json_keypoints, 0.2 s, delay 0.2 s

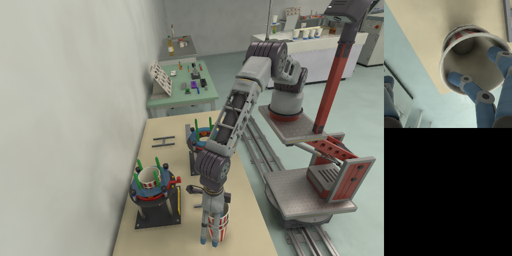R 707 519 194, 2 1 -100, -35 -94 -2, 126, tips 18 -89 139, 18 60 149, -18 7 146, -18 -87 140. Base. Camera 742 892 830, 1 -83 -56, -99 6 -11
{"arm": {"points": [704.6, 518.4, 313.7, 732.4, 588.0, 194.9, 681.8, 451.0, 192.6], "thumb": [18.3, -89.3, 139.2], "index": [18.4, 59.9, 148.7], "middle": [-18.4, 6.7, 145.5], "ring": [-18.4, -87.3, 139.7]}, "base": [0.0, 0.0, 0.000]}

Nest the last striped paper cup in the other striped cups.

{"arm": {"points": [704.6, 518.0, 299.1, 732.4, 587.5, 180.3, 681.8, 450.5, 178.0], "thumb": [18.3, -88.8, 139.2], "index": [18.4, 75.7, 143.8], "middle": [-18.4, -6.9, 138.8], "ring": [-18.4, -87.6, 139.6]}}
